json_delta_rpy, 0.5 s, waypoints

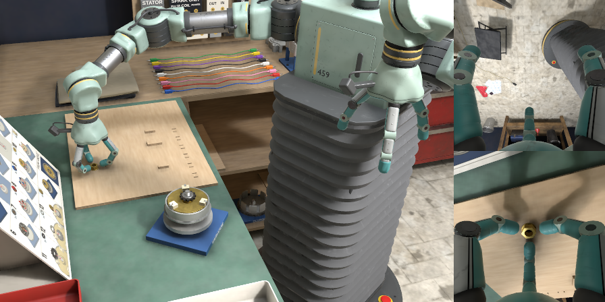R 552 -457 797, 0 0 -100, -95 -30 0, 33, tips 0 -24 132, 21 12 132, -21 12 132. L 401 272 1133, 0 0 -100, 0 -100 0, 142, tips 0 82 147, 71 -41 147, -71 -41 147. Base. Camera 1159 589 1601, -62 -57 -54, -68 73 2

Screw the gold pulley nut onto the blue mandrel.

{"right": {"position": {"x": 0.1, "y": 0.2, "z": -3.9}, "rotation": {"roll": 0.0, "pitch": -0.1, "yaw": 0.0}, "grip": 0.17, "thumb": {"thumb_x": 0.0, "thumb_y": 6.0, "thumb_z": 0.0}, "index": {"index_x": -4.0, "index_y": -2.0, "index_z": 0.0}, "middle": {"middle_x": 4.0, "middle_y": -3.0, "middle_z": 0.0}}, "left": {"position": {"x": -0.1, "y": 0.2, "z": 0.0}, "rotation": {"roll": 0.0, "pitch": -0.1, "yaw": 0.0}}}
